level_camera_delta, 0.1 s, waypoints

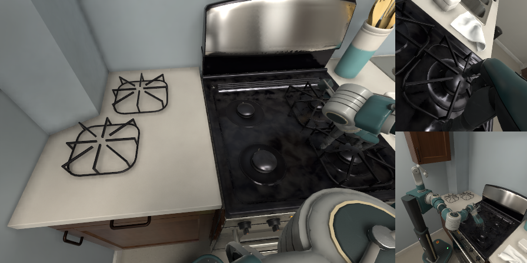R 434 484 329, 4 100 1, 99 -5 12, 62, tips 15 -6 124, 15 99 126, 6 44 63, -11 43 56, -22 42 50. Base. Head -31 52. Camera 554, 0 79 61, 100 0 0

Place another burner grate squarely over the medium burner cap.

R438481520500484500502t500497500i499502500m500498508r500498506l500498506 B500500500 E502500
